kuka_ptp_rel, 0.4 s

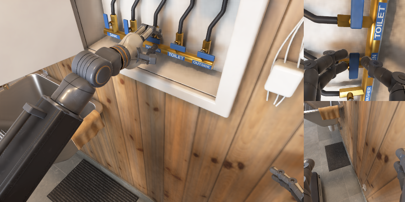R joints 30 106 207 61 -106 6, 646 -274 1085, 29 80 -53, 95 -32 4, 126, tips 0 -75 146, 12 74 147, -12 74 147. L joints -4 117 185 -6 -38 5, 828 129 1271, 98 -1 -19, -19 0 -98, 20, tips 0 19 145, 12 -18 146, -12 -18 146. Torso joints 535. Camera 354 -192 1588, 58 41 -70, 56 -83 -3

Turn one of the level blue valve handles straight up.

L: PTP_REL {A1 0.16, A2 0.61, A3 4.1, A4 0.26, A5 -0.58, A6 16.80}
L: GRIP(0.0)
L: SET_thumb({thumb_x 0.0, thumb_y -8.4, thumb_z -2.4})
L: SET_index({index_x 0.0, index_y 7.6, index_z -2.1})
L: SET_middle({middle_x 0.0, middle_y 7.5, middle_z -2.1})
